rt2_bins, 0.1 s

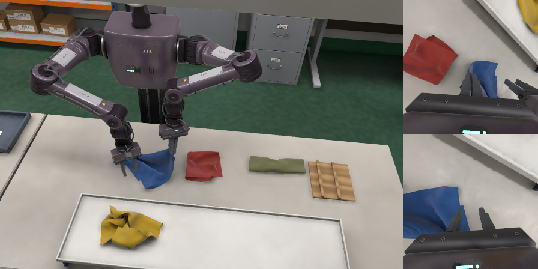R 442 -8 875, 17 10 -98, 54 -84 0, 39. L 367 162 943, 30 -2 -95, 52 -84 18, 3. Base. Camera 1403 340 2130, -69 -4 -72, -9 100 3

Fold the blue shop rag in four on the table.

0 131 140 123 129 129 125 174 128 129 127 119 128 126 243 128 128 128
